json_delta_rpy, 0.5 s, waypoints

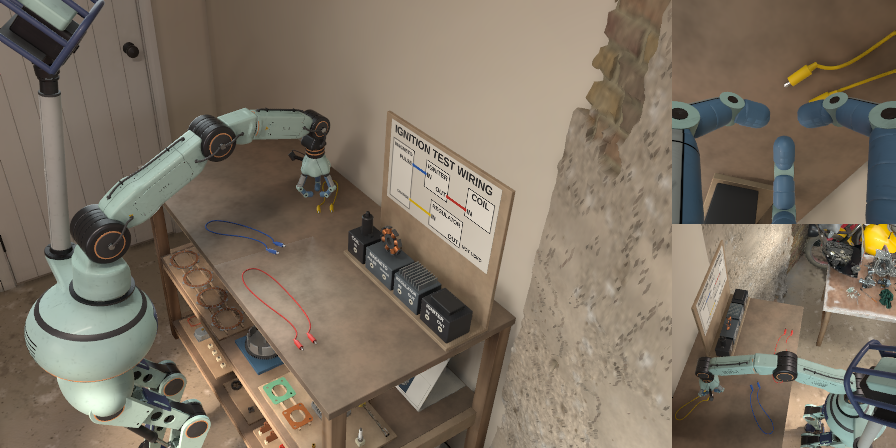R 653 61 81, 3 0 -100, 99 -11 3, 25, tips 0 -21 133, 18 10 132, -18 10 133. Base. Camera -292 -1455 1258, 45 67 -59, 83 -55 1

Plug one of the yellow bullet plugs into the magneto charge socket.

{"arm": {"position": {"x": 6.3, "y": 8.6, "z": -11.9}, "rotation": {"roll": 0.1, "pitch": 1.8, "yaw": -33.9}, "thumb": {"thumb_x": 0.0, "thumb_y": -0.1, "thumb_z": 0.0}, "index": {"index_x": -0.4, "index_y": 0.5, "index_z": 0.5}, "middle": {"middle_x": 0.2, "middle_y": 0.1, "middle_z": 0.0}}}
